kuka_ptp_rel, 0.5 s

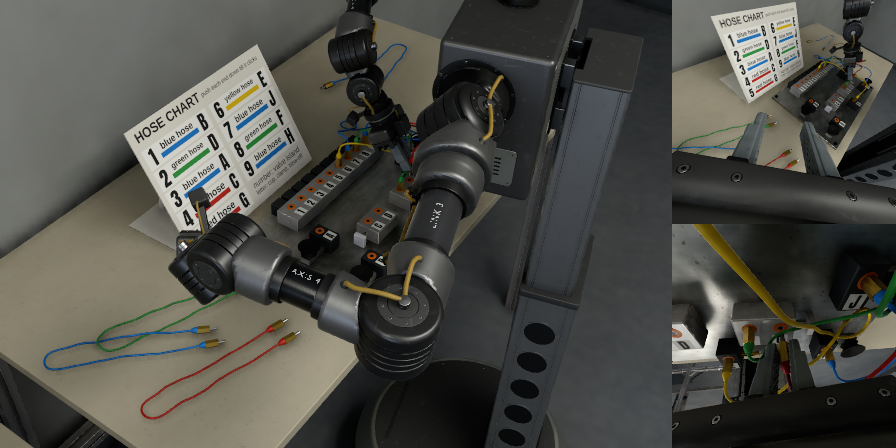R joints 81 19 -118 122 -62 6 9, 249 -149 91, -50 -1 -87, 1 -100 0, 13. L joints 128 101 -123 111 -58 44 -133, 386 436 329, 30 -81 -50, -94 -34 0, 40. Torso joints 873. Base. Camera -114 1291 1232, 26 -70 -67, -93 -36 1

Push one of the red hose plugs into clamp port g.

R: PTP_REL {A1 -0.01, A2 -0.05, A3 0.09, A4 0.20, A5 -0.03, A6 -0.05, A7 0.24}
R: GRIP(0.2)
L: PTP_REL {A1 0.00, A2 -0.03, A3 -0.04, A4 0.00, A5 0.05, A6 -0.02, A7 0.04}
